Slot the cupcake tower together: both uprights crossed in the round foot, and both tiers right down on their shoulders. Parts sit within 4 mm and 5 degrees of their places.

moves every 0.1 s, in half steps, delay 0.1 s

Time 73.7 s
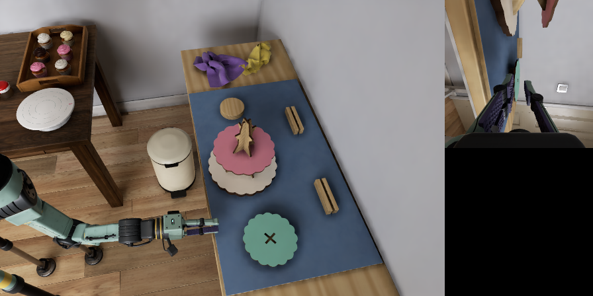C556 R495736338598512515512401502020e364783348

R521520444499494504500
R529518450499492504500
R536516456499492503500e522490421
R539512472
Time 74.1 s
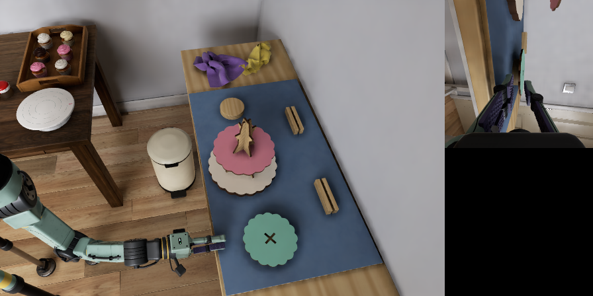C556 R500740329597515519514401503020e368782339

R535510486501498502500
R527504499
R516502499
hold
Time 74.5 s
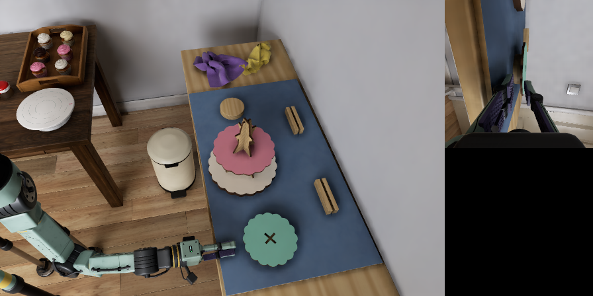C556 R507742326596515521515401503020e372780325

hold
R500500500
hold
R502500499498500501496
R504500501
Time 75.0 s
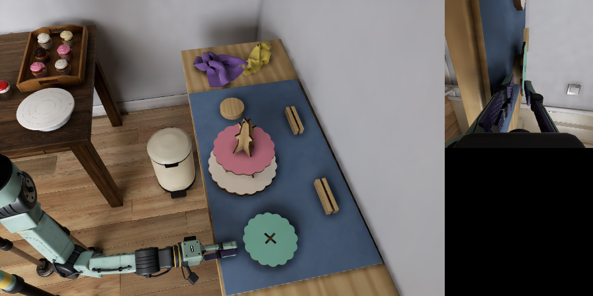C556 R508742326597515521515401503020e372780325

R507500502
R512498504
R518498504
R525498506
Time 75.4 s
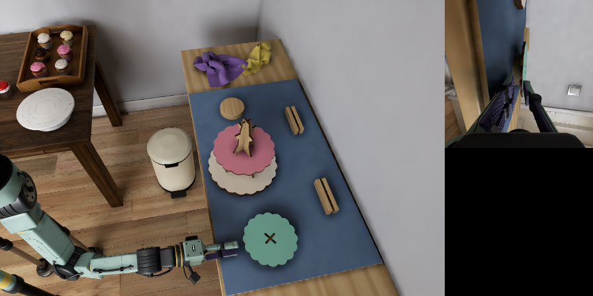C556 R509742326596516521516401504016e373779322

R528500507
R528500507500498500500e521490482
R528500507
R525500506
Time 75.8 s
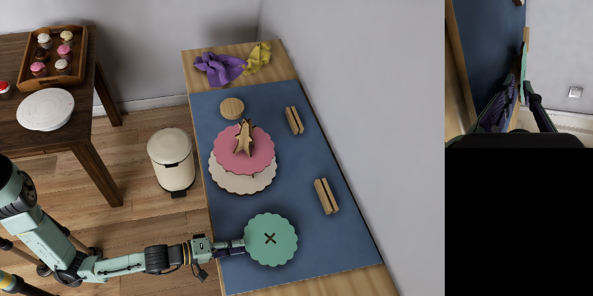C556 R515741327596516521516401504016e378777318

R522500503
R515500501
R509500501
hold
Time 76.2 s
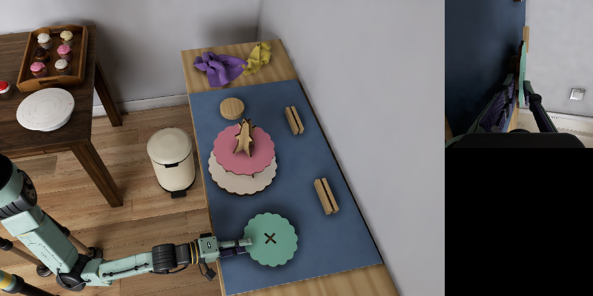C556 R520741328596516522516401504016e381775314

hold
hold
R500500500500500500484
R500498500
R500496500501500497500
